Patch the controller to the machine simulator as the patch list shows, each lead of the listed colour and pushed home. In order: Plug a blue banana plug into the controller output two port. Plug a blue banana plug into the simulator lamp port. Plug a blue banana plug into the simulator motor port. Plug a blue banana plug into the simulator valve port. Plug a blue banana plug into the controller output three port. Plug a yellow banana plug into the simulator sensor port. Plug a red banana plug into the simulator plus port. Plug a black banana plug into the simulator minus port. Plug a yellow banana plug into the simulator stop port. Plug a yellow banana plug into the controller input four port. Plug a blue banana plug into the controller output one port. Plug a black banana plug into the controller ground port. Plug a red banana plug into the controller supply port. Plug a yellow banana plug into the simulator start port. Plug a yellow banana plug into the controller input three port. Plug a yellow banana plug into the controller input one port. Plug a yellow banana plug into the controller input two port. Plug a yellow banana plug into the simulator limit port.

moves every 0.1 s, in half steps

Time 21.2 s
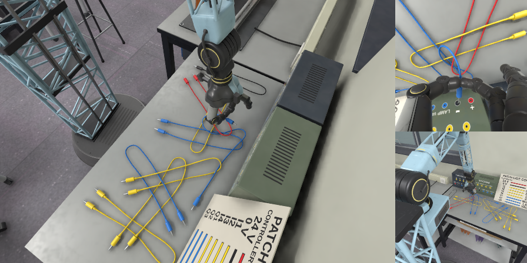C562 R533659349518598491571494570000t500488659i530595676m500506661r470595676e479485376

R582510593497472502500e545522589
R585516588496470501500e543532586
R587520581496468501500e537540573
R582530552496470501500e530554545
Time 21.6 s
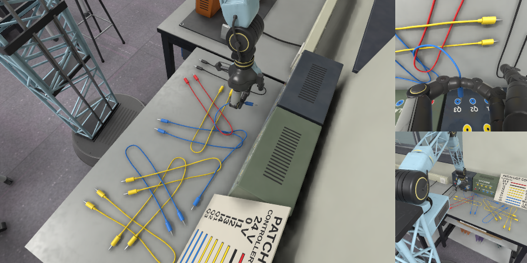C562 R552663368518598492553497585000t500488659i530595676m500506661r470595676e488492394

R575538520496472501500e522566515
R556536499497478500500e511556494
R535524490496486498500e506540488
R517512492498494497500e502520493
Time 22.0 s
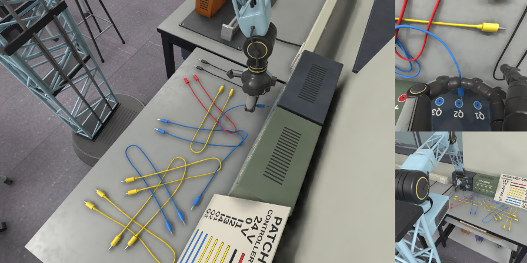C562 R563670368519598492541500591000t500488659i530595676m500506661r470595676e491504396

hold
hold
hold
hold
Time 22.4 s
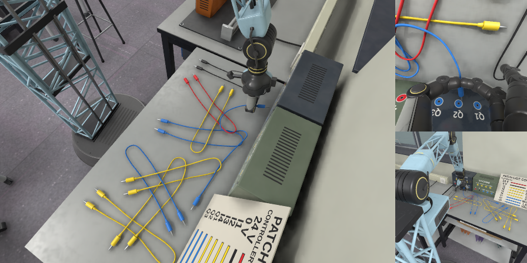C562 R563670368519598492541500591000t500488659i530595676m500506661r470595676e492505396

hold
hold
hold
R503498495
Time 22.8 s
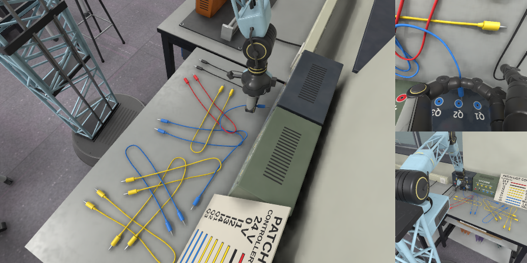C562 R563670368519598492541499591000t500488659i530595676m500506661r470595676e492505396

R505498491
R506500488
R504500489
hold
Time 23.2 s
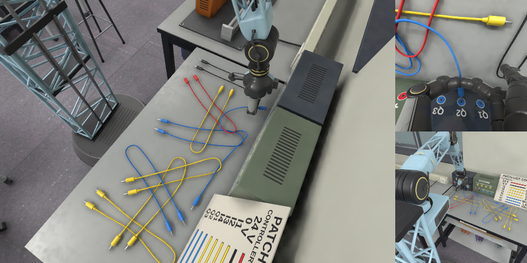C562 R564670365519598492541499591000t500488659i530595676m500506661r470595676e491506394

R502498499
hold
hold
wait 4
R502500499
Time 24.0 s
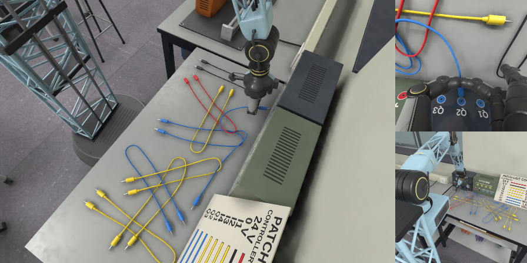C562 R565670365519598492541499591000t500488659i530595676m500506661r470595676e491506394

R502498496
R505498496
R509500495
R510504497
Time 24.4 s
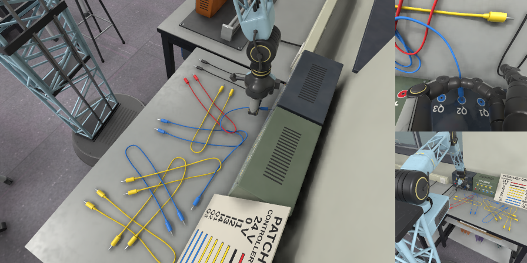C562 R566670365519598492541499591000t500488659i530595676m500506661r470595676e491506394

R507498499
R507492502
R507488505
R509488505
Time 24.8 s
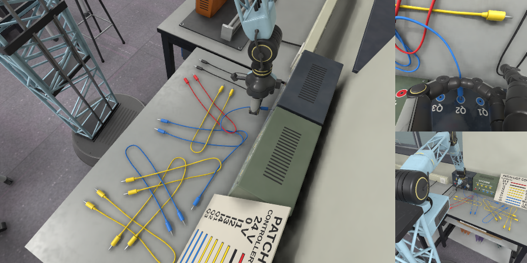C562 R566669365519598492541499591000t500488659i530595676m500506661r470595676e491506395

R511488507
R511488504
R511488504
R511490504
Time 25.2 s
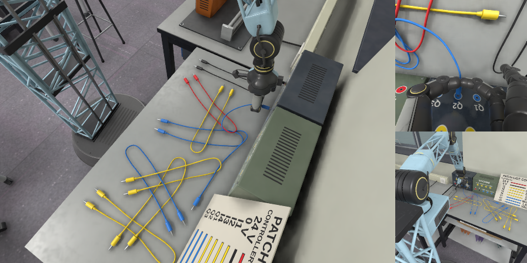C562 R568667367519598492541499591000t500488659i530595676m500506661r470595676e492505396

R510494500
R511498494
R514500492
R514500492
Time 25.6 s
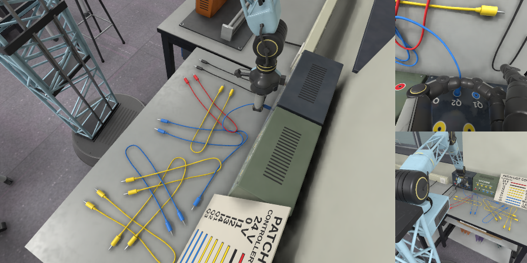C562 R569667367519598492541499591000t500488659i530595676m500506661r470595676e492506396

R515498490
R518498491
R517498489
R514498492
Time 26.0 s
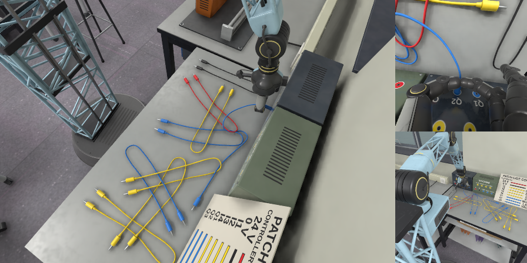C562 R571667366519598492541499591000t500488659i530595676m500506661r470595676e492507396

hold
hold
R508496497
R504492499t500511491i500504498m500482486r500504498
